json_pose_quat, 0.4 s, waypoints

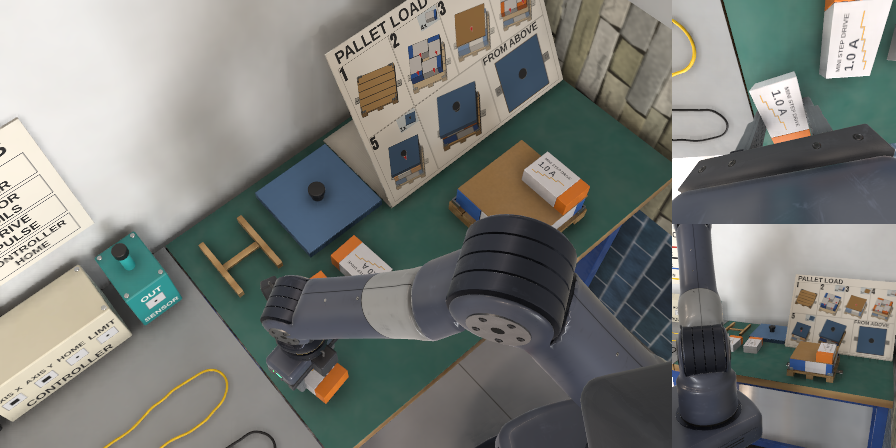R 284 423 45, 0 0 -100, 67 -74 0, 53. Camera -82 361 1108, 49 -1 -87, -14 -99 -7
{"arm": {"position": [0.284, 0.423, 0.045], "rotation": [0.000, -0.934, -0.359, -0.002], "gripper": 0.053}}

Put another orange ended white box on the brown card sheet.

{"arm": {"position": [0.310, 0.369, 0.078], "rotation": [0.000, -0.972, -0.235, -0.002], "gripper": 0.043}}
